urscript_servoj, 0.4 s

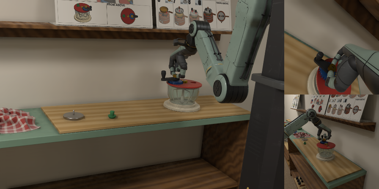R joints 10 8 118 3 -90 -4, 593 -57 970, 0 0 -100, 100 -8 0, 11, tips 22 34 128, 24 76 130, 8 52 85, -13 48 75. Torso joints 711. Camera -775 794 1303, 86 -43 -25, -43 -90 7
servoj([0.1672, 0.1463, 2.0596, 0.0500, -1.5635, -0.0666])
rq_move(231)
set_thumb([0.022, 0.034, 0.128])
set_index([0.024, 0.076, 0.130])
set_middle([0.008, 0.052, 0.085])
set_ring([-0.013, 0.048, 0.075])
set_torso([0.711])

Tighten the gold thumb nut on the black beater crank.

servoj([-0.0213, 0.1687, 2.0289, -0.4113, -1.6734, 0.5624])
rq_move(255)
set_thumb([0.023, 0.041, 0.126])
set_index([0.024, 0.070, 0.128])
set_middle([0.008, 0.052, 0.078])
set_ring([-0.013, 0.049, 0.070])
